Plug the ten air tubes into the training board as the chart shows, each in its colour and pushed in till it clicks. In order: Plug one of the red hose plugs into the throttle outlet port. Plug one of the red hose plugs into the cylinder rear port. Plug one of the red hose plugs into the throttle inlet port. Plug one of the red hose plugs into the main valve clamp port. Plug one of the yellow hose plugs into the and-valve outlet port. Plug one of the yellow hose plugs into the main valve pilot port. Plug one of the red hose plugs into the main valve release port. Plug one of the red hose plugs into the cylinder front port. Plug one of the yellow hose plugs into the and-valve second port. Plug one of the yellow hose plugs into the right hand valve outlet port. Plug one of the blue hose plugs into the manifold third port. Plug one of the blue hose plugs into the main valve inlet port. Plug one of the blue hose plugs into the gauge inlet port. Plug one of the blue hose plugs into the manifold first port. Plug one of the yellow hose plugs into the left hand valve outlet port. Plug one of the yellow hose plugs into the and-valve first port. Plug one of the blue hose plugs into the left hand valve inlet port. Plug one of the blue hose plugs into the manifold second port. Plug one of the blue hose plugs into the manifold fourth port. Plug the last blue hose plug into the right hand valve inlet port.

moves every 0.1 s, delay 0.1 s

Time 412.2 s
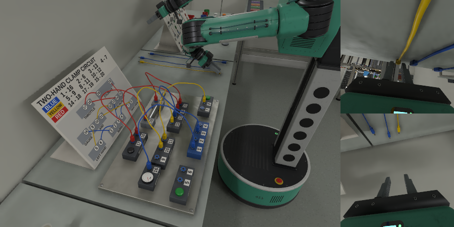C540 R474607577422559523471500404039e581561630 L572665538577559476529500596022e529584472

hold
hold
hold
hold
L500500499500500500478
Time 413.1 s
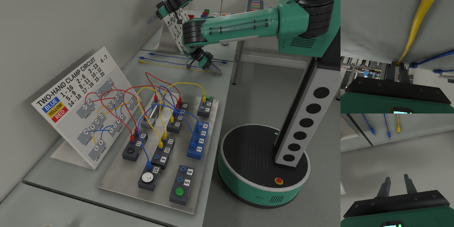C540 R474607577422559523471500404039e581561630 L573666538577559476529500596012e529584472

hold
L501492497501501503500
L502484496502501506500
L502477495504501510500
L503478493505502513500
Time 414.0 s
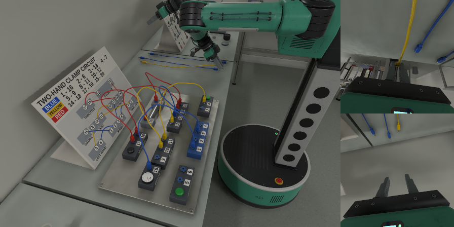C540 R474608577422559523471500404044e581561629 L573654534555582482533499594012e525562466

R500533493500502500500 L501494491505502515500
R499539491500503500500 L500492491506502515500
R498542491500503500500 L499493490506503515500
R499543490500503500500e491523482 L500495489506503515500
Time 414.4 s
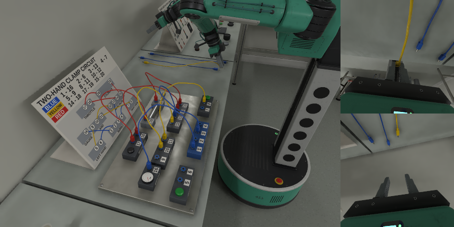C540 R473623574424559526468500405044e578571625 L573652530535593488537498593012e526549465

R499543490500503500500 L499496488505502516500
R498542491500502500500 L498496488505502516500
R498543492500502500500 L498498487506502515500e504483499
R497541492500503501500 L498498488506502514500e501494493
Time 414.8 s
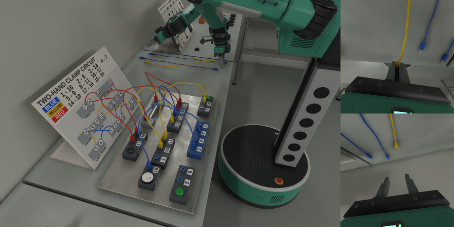C540 R472642570425559529464500407044e575581617 L572651525513599495540500592012e528538466

R498534492 L498498490505502512500e500498494
R498523494500502500500 L498498492503501509500
R500510497500501500500 L500498496502501505500
R501503499
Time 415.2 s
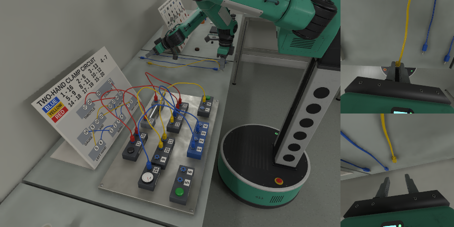C540 R470653568425559531461500408044e574588612 L571650522500600500542500591012e528537465

L501499500500500501500
hold
hold
R502501500500501500479
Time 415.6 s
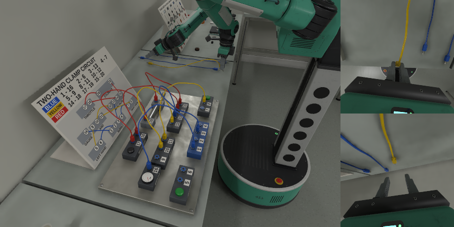C540 R470653568425559531462500408044e574588612 L571650522500600500542500591012e528536465

R502504500
R502508500500502500500
R502510501500502500500
R502512501500502500500
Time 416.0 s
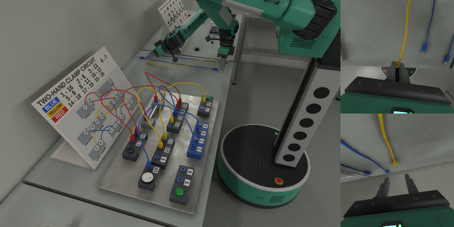C540 R471656568426559533459500409044e574590610 L571650522500600500542500591012e529536465

R501513501
R501514500
R502513499
R502510499
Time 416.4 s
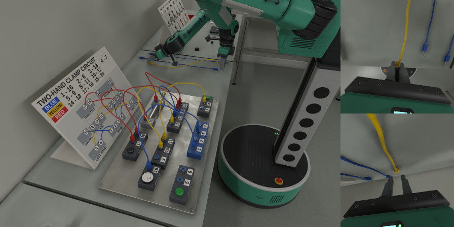C540 R471662568427559534458500409023e574593608 L571650522500600500542500591012e528536465

R502508499
R501506500
R501504500
hold
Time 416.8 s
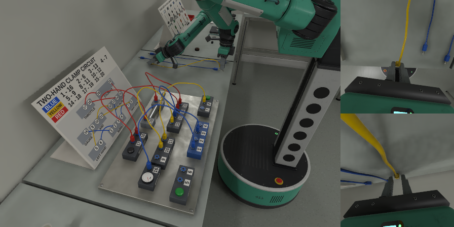C540 R471665568427559534458500409023e575595607 L571650522500600500542500591012e528536465

R501500500
hold
hold
R501498500500500500477
hold
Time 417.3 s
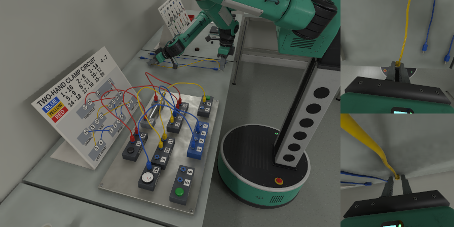C540 R471666568427559534459500409015e575595607 L571650522500600500542500591012e528536465

hold
hold
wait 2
R505490499499501501500
R510479498498503501500
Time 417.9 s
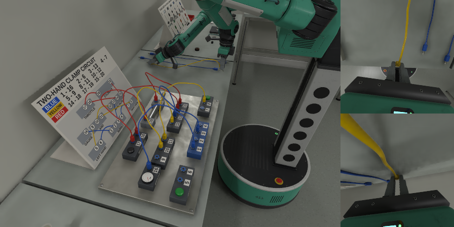C540 R472664568427559534458499409012e575595608 L571650522500600500542500591012e528536465

R515468497495506501500e500485512
R518462496492508502500
R518459497490510503500 L498497499500500501500
R518461497488512503500 L494494499501500502500
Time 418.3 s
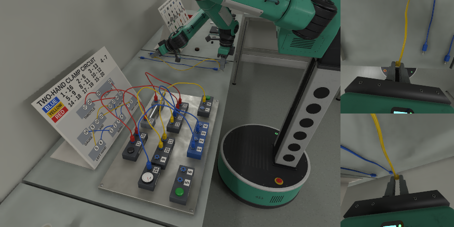C540 R478650567428560535449489415012e576589615 L571650522499600500542500591012e529536465

R518463499487514503500 L490489499502500503500
R518464500487514504500 L487486499502501505500
R518466502488514504500 L485485499502501505500
R518467505488514504500 L485485499502501505500
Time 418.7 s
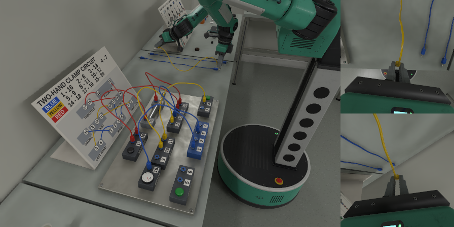C540 R485635567432563537435471430012e578586620 L565645522494600503543500590012e529531460

R517469506487513503500 L485486499503500505500e503486488
R517471506487513503500 L484486498503500505500
R517472506487513504500 L484485498502500505500
R517474505488514504500 L485485498502501505500
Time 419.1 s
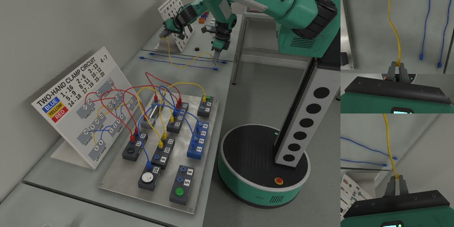C540 R492623569436567537425456450012e581585625 L559639521487599506543500590012e531526455

R516476505488514503500e504497508 L485486499503501505500
R516479505487513503500 L485486499503501505500
R516483505487513504500 L484485499502500505500e501498483
R516487504487513504500 L484485499502500505500e498504479
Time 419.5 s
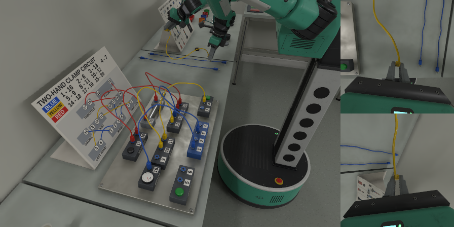C540 R499614572439571536420445474012e583584629 L552633521480597510544499590012e532523449

R516491502488514504500 L485486499502500505500e499504481
R515493502488514503500 L485486499503501505500e502498485
R515493502487513503500 L485485499503501505500
R516493503487513504500 L485485498502501505500
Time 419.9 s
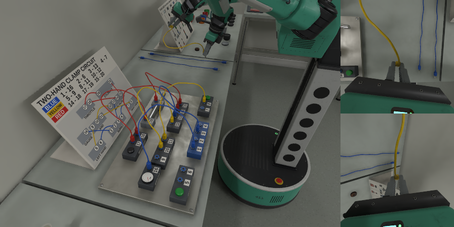C540 R505611573443574534421439501012e586588630 L545628520474595514545499589012e533522441

R516495502487513504500 L486486498502500506500
R515495501487513504500 L485485499503500506500
R515495501488513503500 L485485499503500505500
R515495501488513503500 L485485499502501505500
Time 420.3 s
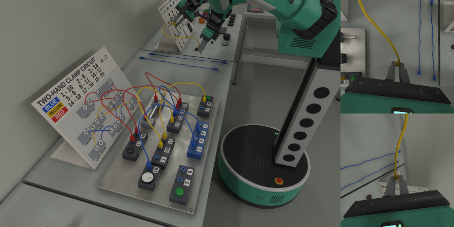C540 R511609573445577531427437527012e589593632 L538622520467593518545499589012e535519436

R515495501487513504500 L485485499502501505500
R515495501487513504500 L485485499502500505500
R515496501487514503500 L486485499503500505500e505494489
R515496501487514503500e506505504 L486485498503501505500e505495489
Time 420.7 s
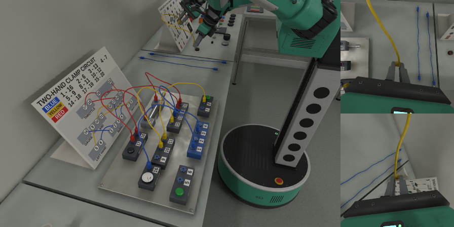C540 R517608574446580526438441552012e592598632 L532616519461589521546500589012e537517431

R514496501488513504500e507497509 L486485498502501505500e502504485
R514496501488513504500e507492512 L485485499502501505500e499512482
R514497501487513503500e508493512 L485485499503500505500e500509484
R514496500487513503500e508493511 L485485499503500505500
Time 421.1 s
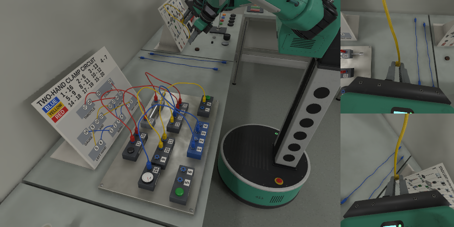C540 R522607574447582522453450572012e595596637 L525610519455586524547500588012e538519424

R514496500487513504500e508494511 L486484499502501505500
R514496501487513504500e508500508 L486485499502501505500
R514497501487513504500e509506505 L489488499502500504500
R513497500487513503500e509504506 L492490499502500503500
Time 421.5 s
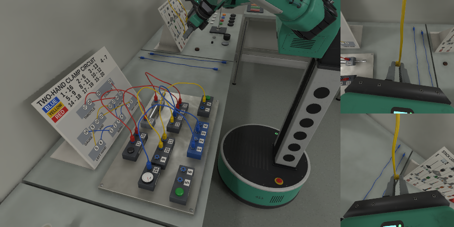C540 R528605575446582517471463588012e599595640 L519604518450582527548500588012e540518420

R513498500487513503500e510498508 L496494500
R512497500487513504500e510501507
R512498500488513504500
R512499500488513503500
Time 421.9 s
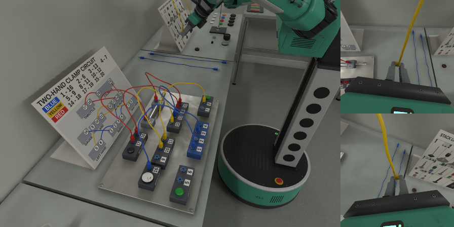C540 R532605575444582512490479597012e603597643 L518603518449581528548500588012e540517420

R513498500487513503500
R513498500487513504500
R510498500490511503500
R507499500493507502500
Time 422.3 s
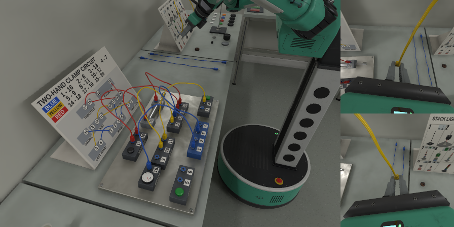C540 R537604575442581508509497600012e607602644 L518603518449581528548500588012e540517420

R504499500496504501500
hold
R501499499
hold
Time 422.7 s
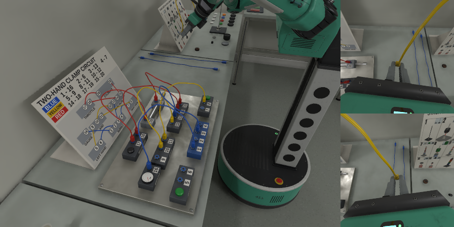C540 R538604575442581507512500599012e608603644 L518603518449581528548500588012e540517420

hold
B499503500
B498508500
B497515499
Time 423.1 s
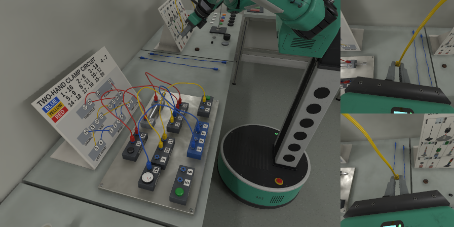C540 R538604574442581507512500599012e607603642 L518603518449581528548500588012e540517418

B496521499
B494527499
B492532500
B491538499
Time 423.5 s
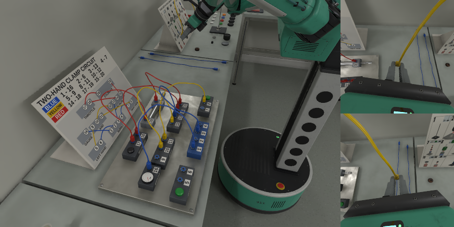C540 R537604563442581507512500599012e607603631 L517603507449581528548500588012e539517408

B490544499
B489549499
B488553499
B487557498
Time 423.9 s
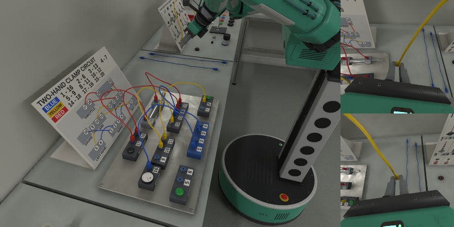C540 R535604543442581507513500599012e606603611 L515603487449581528549500587012e537517388

B486562498
B485565499
B485568499
B484570498
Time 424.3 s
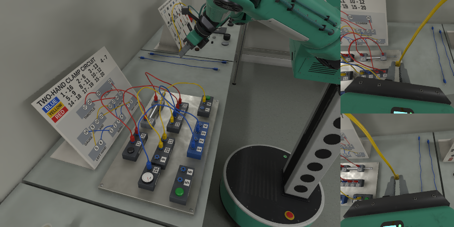C540 R533604516442581507513500599012e604603584 L513603460449581529549500587012e534517361

B484572498
B484574498
B483575498
B483575498
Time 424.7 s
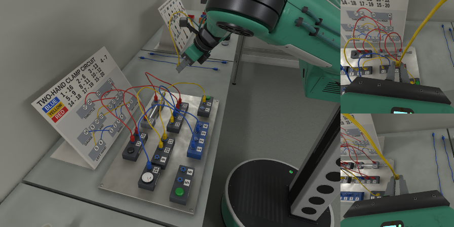C540 R531604486442581508514500599012e602603554 L510603430449581529549500587012e531517331

B483575499
B483574499
B483573498
B484572498
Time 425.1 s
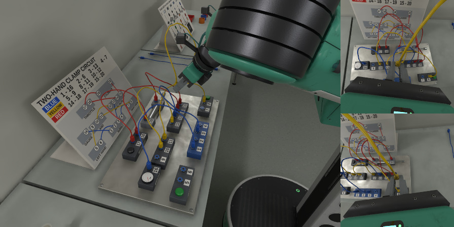C540 R528604455442581508514500599012e599603522 L507603399449581529550500587012e527517300

B485570498
B485567499
B485563499
B486560498
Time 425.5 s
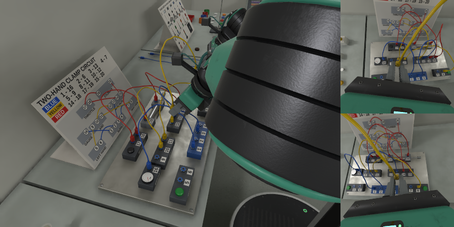C540 R525604426442581509515500599012e597603494 L504603370450581530550500586012e524517271

B488556498
B489552499
B489546499
B490541499
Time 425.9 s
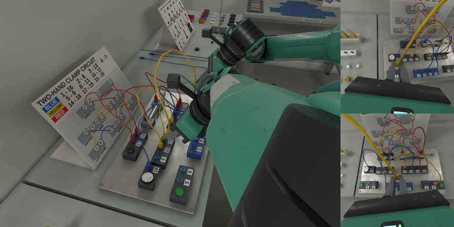C540 R523604404442581509515500599012e595603472 L502603349450581530551500586012e521517250

B492536499
B493531499
B494525499
B496519500
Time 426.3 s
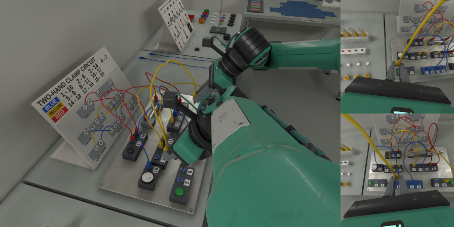C540 R522604391442581509515500599012e594603458 L500603335450581530551500586012e519517236

B498512500
B499506500
hold
hold
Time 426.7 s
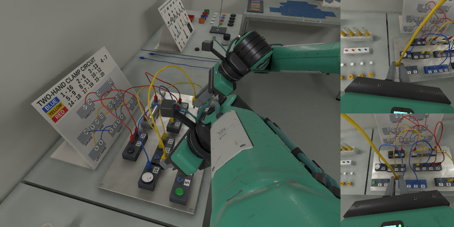C540 R521604388442581509515500599012e593603455 L500603332450581530551500586012e519517233

hold
hold
R498505491500501500500 L500503496
R495512483500503500500 L499508493500501500500
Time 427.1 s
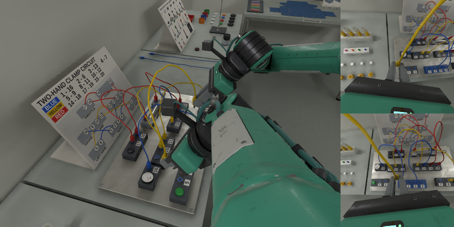C540 R521605387442581509516500599012e593603454 L500604332450581530551500586012e519518233

R490521475500505500500 L498513490
R485527470500506500500 L497516488500502500500e495520487
R480532469501507500500 L497519487e494529483
R477535473501508501500 L496520486500502500500e495528483
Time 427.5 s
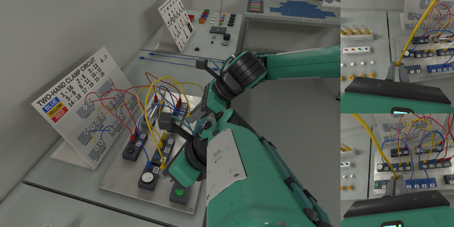C540 R515616376444581514524500597012e584610443 L499610328451581531553500585012e517525227

R476537484500508501500 L496520486e496528483
R476537495499508501500 L497518487500502501500e497529482
R472534505499506501500 L497519488
R467529512500503501500 L497518489501502501500
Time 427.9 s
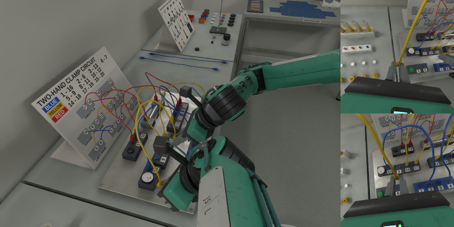C540 R504631372445581521535500594012e582616435 L496619322451581532555500584012e516536220

R466529516500502500500 L497518489
R469531516 L497517488500502500500e503519487
R481529511e502505499 L498514490e502520487
R493524505500500501500 L499511492e502518490
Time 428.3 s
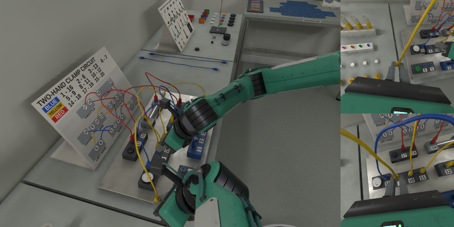C540 R491644377446581522537499593012e582618434 L495626317452581534557500582012e518544214

R500513502 L500505496e501509495
R502504502 Le500504499
hold
hold
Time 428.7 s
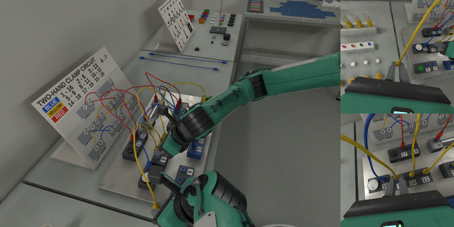C540 R491648378445581522537500593012e583619434 L494628316452581534557500582012e518546212

hold
hold
hold
R501499501
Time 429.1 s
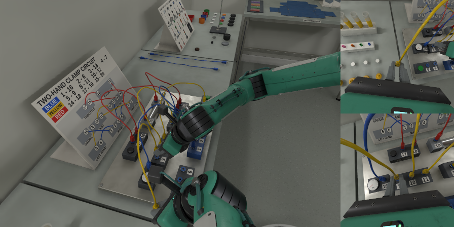C540 R491648378445581522537500593012e583619434 L494628316452581534557500582012e518547213

hold
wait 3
R502500501
R502501501
hold
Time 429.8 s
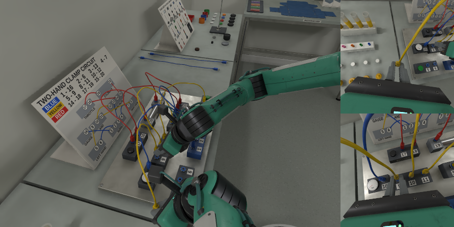C540 R491648378445581522537500593012e583619434 L494628316452581534557500582012e518546213

R501502500
R501503500
R502505500
R502504500
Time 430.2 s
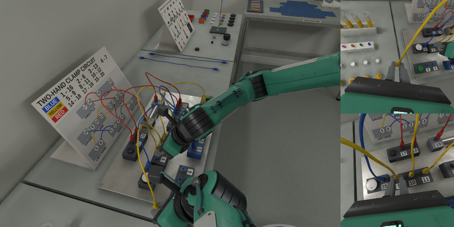C540 R491650378445581522537500593012e584620434 L494628316452581534557500582012e518546213

R501505500
R501505501
R501506501
R501507502
